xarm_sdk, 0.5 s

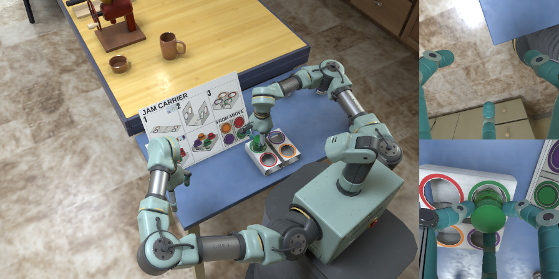R 448 -77 915, 0 0 -100, 84 -55 0, 39, tips 0 -28 146, 22 13 145, -24 14 146. L 401 361 1038, 0 0 -100, 1 -100 0, 96, tips 0 56 147, 48 -28 147, -48 -28 147. Base. Camera -185 633 2143, 49 -36 -79, -62 -78 -3
right.set_servo_cartesian([448.5, -76.9, 914.6, 180.0, 0.3, 57.0])
right.set_gripper_position(232)
right.move_thumb(0.0, -28.1, 146.0)
right.move_index(22.4, 13.3, 145.4)
right.move_middle(-24.0, 14.3, 145.7)
left.set_servo_cartesian([401.5, 360.7, 1037.5, 179.9, -0.2, 0.8])
left.set_gripper_position(573)
left.move_thumb(0.0, 56.2, 147.0)
left.move_index(48.5, -28.0, 147.1)
left.move_middle(-48.0, -28.0, 147.0)
base.move(0.0, 0.0, 0.0)

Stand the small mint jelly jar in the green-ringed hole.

right.set_servo_cartesian([447.2, -76.3, 892.4, 180.0, -0.1, 56.9])
right.set_gripper_position(252)
right.move_thumb(0.0, -30.6, 146.2)
right.move_index(24.6, 14.3, 145.6)
right.move_middle(-26.3, 15.4, 145.9)
left.set_servo_cartesian([401.3, 360.7, 1037.6, 180.0, -0.2, 0.8])
left.set_gripper_position(576)
left.move_thumb(0.0, 56.4, 147.0)
left.move_index(48.8, -28.2, 147.1)
left.move_middle(-48.2, -28.2, 147.0)
base.move(0.0, 0.2, 0.0)
